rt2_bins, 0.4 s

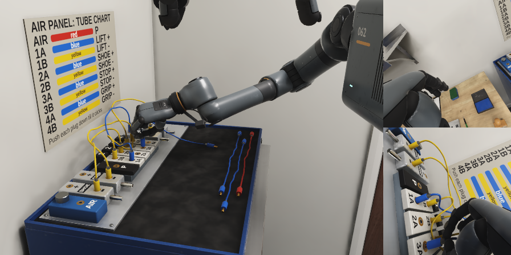R 622 -294 72, 48 -32 -82, 83 45 32, 0, tips 16 38 107, 24 51 108, 6 44 65, -13 41 57. L 421 332 441, 0 0 -100, -100 0 0, 96, tips 17 13 122, 29 -106 123, 6 -107 125, -18 -107 121. Base. Camera 460 652 453, 1 -94 -35, -100 -1 0

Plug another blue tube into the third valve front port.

0 128 127 117 128 128 128 255 128 128 128 128 128 128 128 129 127 128 130 127 128 128 128 128 128 128 0 128 128 128 128 128 128 128 128 128 128 128 128 128 128 128
